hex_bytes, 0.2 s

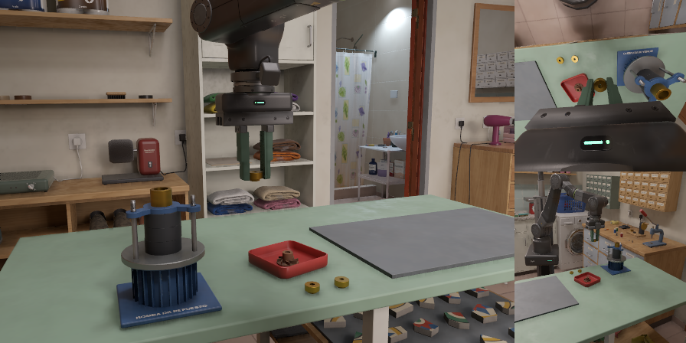R -5 106 669, 0 100 0, -94 0 -34, 23. Camera 318, 0 16 99, 100 1 0

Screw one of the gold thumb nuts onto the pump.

7879BA7AC800800800D71
